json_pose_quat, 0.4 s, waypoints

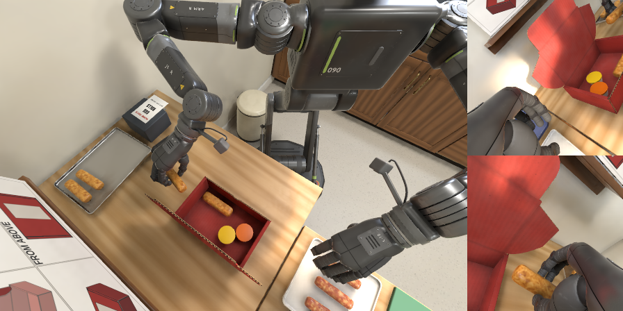R 349 -490 991, 13 -13 -98, 62 -76 18, 23, tips 15 29 124, 23 67 124, 7 67 124, -10 43 56, -22 42 51. L 534 -121 1035, 7 -16 -98, -42 89 -17, 32, tips 15 -23 124, 21 -70 125, 4 -71 125, -12 -71 122, -28 -73 110. Base. Camera 581 -317 1539, -48 -1 -88, -1 100 -1
{"right": {"position": [0.349, -0.490, 0.991], "rotation": [0.083, 0.939, 0.333, 0.038], "gripper": 0.023, "thumb": [0.015, 0.029, 0.124], "index": [0.023, 0.067, 0.124], "middle": [0.007, 0.067, 0.124], "ring": [-0.010, 0.043, 0.056], "little": [-0.022, 0.042, 0.051]}, "left": {"position": [0.534, -0.121, 1.035], "rotation": [0.019, -0.220, 0.972, -0.085], "gripper": 0.032, "thumb": [0.015, -0.023, 0.124], "index": [0.021, -0.070, 0.125], "middle": [0.004, -0.071, 0.125], "ring": [-0.012, -0.071, 0.122], "little": [-0.028, -0.073, 0.110]}, "base": [0.000, 0.000, 0.000]}

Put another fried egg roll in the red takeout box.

{"right": {"position": [0.428, -0.396, 0.971], "rotation": [0.161, 0.872, 0.454, 0.083], "gripper": 0.009, "thumb": [0.016, 0.036, 0.121], "index": [0.023, 0.063, 0.124], "middle": [0.006, 0.064, 0.123], "ring": [-0.010, 0.042, 0.056], "little": [-0.021, 0.041, 0.051]}, "left": {"gripper": 0.033, "middle": [0.004, -0.070, 0.125]}}
